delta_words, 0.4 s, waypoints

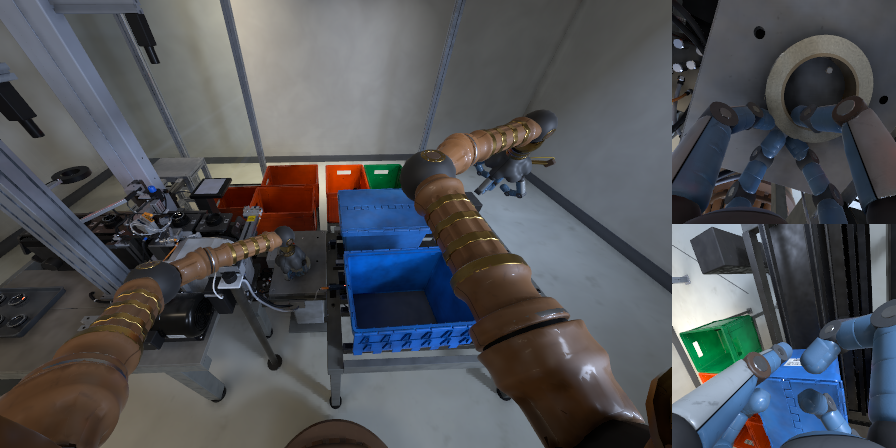R 587 472 738, 16 92 37, -82 33 -46, 15, tips 0 0 179, 34 0 132, 0 34 132, -34 0 132. L -198 896 658, 1 99 14, 29 -14 95, 17, tips 0 25 177, 21 -4 176, 0 -11 170, -19 -4 175. Camera 921, 0 67 75, 100 0 0

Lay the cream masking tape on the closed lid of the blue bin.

R right 30 up 9 near 14 tipaway 1 cw 4 close 1i500500500m500500500r500500500 L up 23 away 2 tipaway 0 close 13t500491496i491504496m500498502r507504497
